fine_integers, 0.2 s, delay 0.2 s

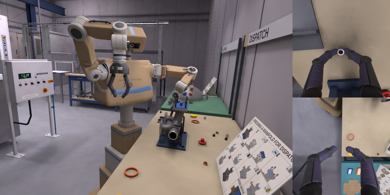R 375 -319 353, 0 0 -100, 86 51 0, 24, tips 0 -20 145, 0 20 146. L 230 321 21, 0 0 -100, 87 50 0, 13, tips 0 14 147, 0 -16 147. Base. Camera 1052 -774 523, -71 66 -22, 67 74 4
37533,-31850,35267,-15615,-27260,-22,2368,0,-2017,14535,0,2010,14632,22992,32055,2065,-15716,-27177,-59,1347,0,1430,14660,0,-1577,14721,0,0,0

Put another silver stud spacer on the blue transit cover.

37543,-31855,35264,-15611,-27255,-43,2392,0,-2024,14539,0,2043,14628,23251,32015,4116,-15665,-27207,-51,0,0,728,14418,0,-536,14383,-1,-1,0
